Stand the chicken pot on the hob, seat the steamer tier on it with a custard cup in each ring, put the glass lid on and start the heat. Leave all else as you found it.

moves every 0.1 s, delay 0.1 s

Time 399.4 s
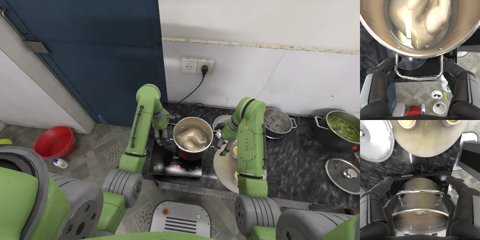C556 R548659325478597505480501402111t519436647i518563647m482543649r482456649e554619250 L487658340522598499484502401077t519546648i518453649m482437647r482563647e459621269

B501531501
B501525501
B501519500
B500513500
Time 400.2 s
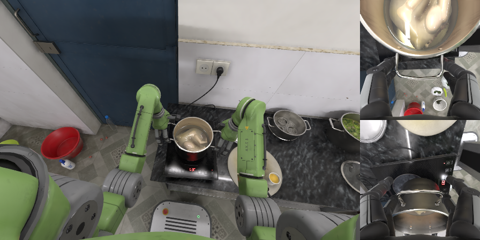C556 R548659325478597505480501402111t519436647i518563647m482543649r482456649e554619250 L487658340522598499484502401077t519546648i518453649m482437647r482563647e460621269

R500497499500500500500
hold
L498497499
R500497501 L499497501
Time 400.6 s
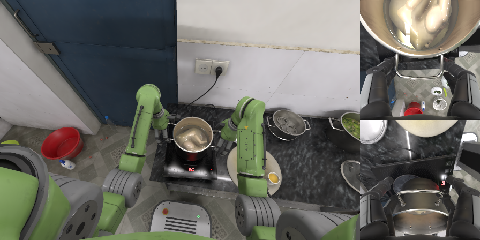C556 R547659325478598505480501402111t519436647i518563647m482543649r482456649e553619250 L487658340522598499484502401077t519546648i518453649m482437647r482563647e458621269

R501497503 L500497504
R501498506 L500497506
R501498508 L500498507e501495507
R501498509 L499499508
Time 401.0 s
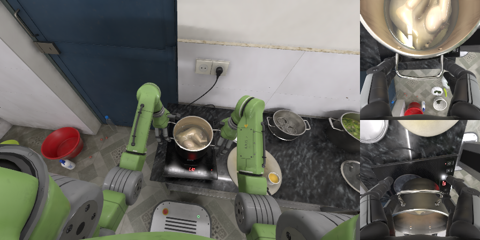C556 R548659327479598505480501402111t519436647i518563647m482543649r482456649e554619253 L487658342522598499484502401077t519546648i518453649m482437647r482563647e459621271

R501498509 L499499509
R501499509 L499499509
R501500508 L499499508
R501500508 L500499508
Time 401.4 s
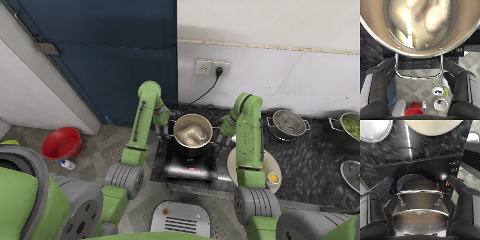C556 R548660331479598505480500402111t519436647i518563647m482543649r482456649e554619256 L487659346522598498484502401077t519546648i518453649m482437647r482563647e460621275

R501500507 L500500507
R501501506 L500501507
R501501506 L500501506
R500503504 L500502505
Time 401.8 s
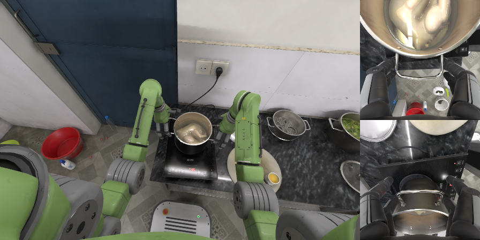C556 R548661335479598505480501402111t519436647i518563647m482543649r482456649e554619260 L487661350522598498484502401077t519546648i518453649m482437647r482563647e460621278

R500503503 L500503504
R500506503 L500505503
R500507503 L500507502
R501507501 L500507501
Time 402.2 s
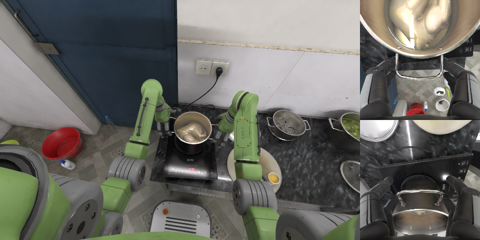C556 R548664338479598505480501402111t519436647i518563647m482543649r482456649e555620262 L488663352522598498484502401077t519546648i518453649m482437647r482563647e461621280

R501505500 L500506500
R500504498 L499504499
R500503497 L499503498
R500502497 L499502498
